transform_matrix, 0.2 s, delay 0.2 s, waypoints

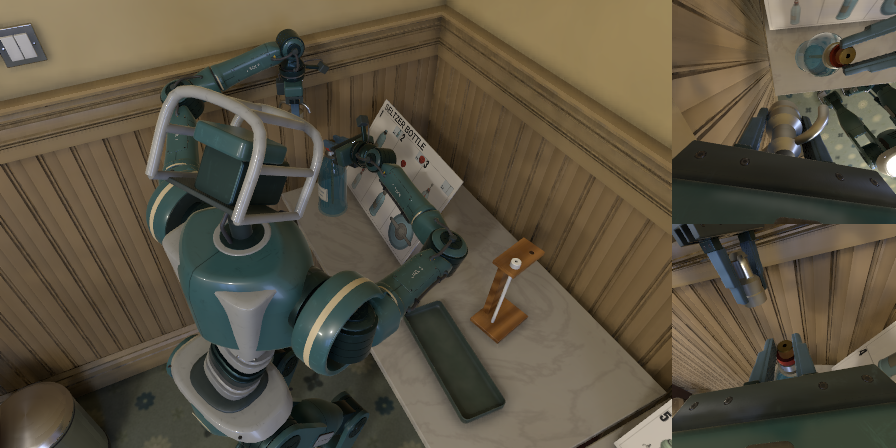R 524 228 1040, 19 94 -28, 98 -19 0, 23. L 503 345 1084, 0 0 -100, -69 -73 1, 44. Base. Camera -302 -517 1863, 52 46 -72, 66 -75 -1
right matrix: 0.055 0.981 0.186 0.524 0.275 -0.194 0.942 0.228 0.960 0.000 -0.281 1.040; gripper: 0.023
left matrix: 0.726 -0.687 -0.004 0.503 -0.687 -0.726 -0.005 0.345 0.001 0.006 -1.000 1.084; gripper: 0.044
base: 0.000 0.000 0.000

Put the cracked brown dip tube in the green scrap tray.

right matrix: 0.060 0.981 0.184 0.525 0.281 -0.193 0.940 0.228 0.958 -0.004 -0.287 1.089; gripper: 0.021
left matrix: 0.727 -0.687 -0.006 0.503 -0.687 -0.727 -0.004 0.344 -0.001 0.007 -1.000 1.085; gripper: 0.034
